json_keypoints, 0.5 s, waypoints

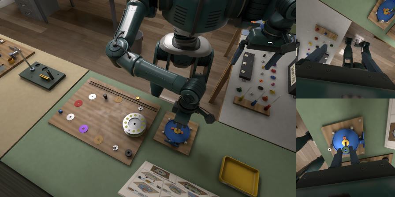R 478 9 93, 0 0 -100, 97 -26 0, 23. L 279 221 276, 0 0 -100, 0 -100 0, 110. Base. Camera 802 -73 681, -58 -10 -81, -19 98 2
{"right": {"points": [477.9, 9.7, 213.1, 457.4, 15.0, 93.1, 498.9, 3.9, 93.2]}, "left": {"points": [278.6, 221.5, 396.4, 278.7, 156.5, 276.4, 278.6, 286.5, 276.5]}, "base": [0.0, 0.0, 0.000]}

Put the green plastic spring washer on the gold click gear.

{"right": {"points": [477.9, 9.8, 173.1, 463.2, 13.5, 53.1, 493.1, 5.5, 53.2]}, "left": {"points": [278.4, 222.0, 396.3, 278.5, 157.0, 276.3, 278.5, 287.0, 276.4]}, "base": [-0.6, 0.1, 0.000]}
